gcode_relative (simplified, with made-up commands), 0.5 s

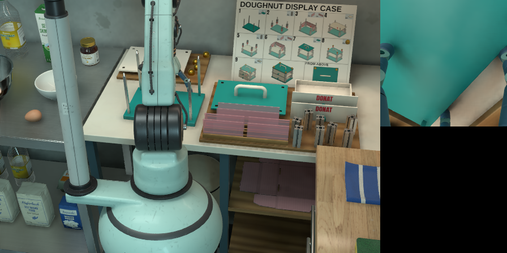R 467 93 22, -15 1 -99, 99 -2 -15, 142, tips 0 -82 147, 72 47 145, -71 45 146. Base. Camera -1046 -285 1088, 77 16 -61, 17 -98 -3

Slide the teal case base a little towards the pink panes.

G91 G1 X-11.7 Y0.7 Z0.1 A-0.1 B0.1 C0.2 S132.9
M100 (index) -1.1 -6.0 1.1
M100 (middle) -0.1 -3.6 0.2
